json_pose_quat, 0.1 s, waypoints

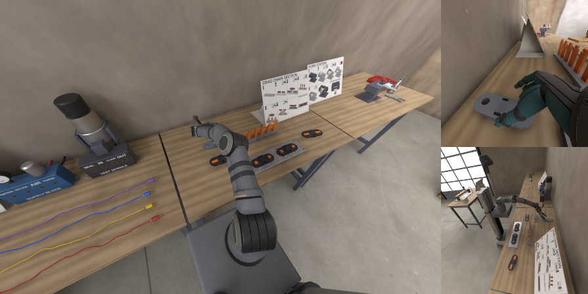R 712 -145 46, 74 -11 -67, -15 -99 0, 48, tips 13 -2 105, 13 81 105, 5 37 63. Base. Head -26 49. Camera 11 124 687, 59 -29 -75, -44 -90 0
{"arm": {"position": [0.712, -0.145, 0.046], "rotation": [0.031, 0.910, -0.070, 0.408], "gripper": 0.048, "thumb": [0.013, -0.002, 0.105], "index": [0.013, 0.081, 0.105], "middle": [0.005, 0.037, 0.063]}, "base": [0.000, 0.000, 0.000], "head": [-0.450, 0.849]}

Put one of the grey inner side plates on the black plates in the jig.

{"arm": {"position": [0.721, -0.149, 0.036], "rotation": [0.032, 0.909, -0.063, 0.410], "gripper": 0.045, "thumb": [0.013, 0.001, 0.105], "index": [0.013, 0.077, 0.106], "middle": [0.005, 0.037, 0.062]}, "head": [-0.448, 0.849]}
